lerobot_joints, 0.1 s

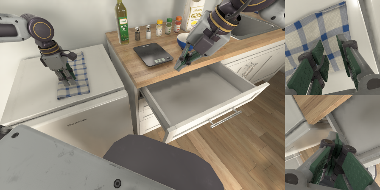R joints 98 36 -73 113 -80 83 -95, 471 26 310, 14 40 -91, -6 -91 -41, 0. L joints 25 120 -33 123 111 -73 -37, 383 503 162, 1 0 -100, -79 -61 -1, 26. Torso joints 231. Camera 97 28 553, 61 22 -76, 34 -94 0
{"right_j1.pos": 97.7, "right_j2.pos": 35.6, "right_j3.pos": -72.9, "right_j4.pos": 112.8, "right_j5.pos": -79.8, "right_j6.pos": 82.5, "right_j7.pos": -94.9, "right_grip.pos": 0, "left_j1.pos": 25.4, "left_j2.pos": 119.5, "left_j3.pos": -32.5, "left_j4.pos": 122.6, "left_j5.pos": 110.6, "left_j6.pos": -72.5, "left_j7.pos": -37.4, "left_grip.pos": 24, "t1.pos": 231.0}

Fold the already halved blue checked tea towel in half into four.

{"right_j1.pos": 97.7, "right_j2.pos": 35.6, "right_j3.pos": -72.9, "right_j4.pos": 112.8, "right_j5.pos": -79.8, "right_j6.pos": 82.5, "right_j7.pos": -94.9, "right_grip.pos": 0, "left_j1.pos": 27.0, "left_j2.pos": 121.4, "left_j3.pos": -36.2, "left_j4.pos": 127.4, "left_j5.pos": 110.0, "left_j6.pos": -69.4, "left_j7.pos": -36.1, "left_grip.pos": 24, "t1.pos": 230.9}
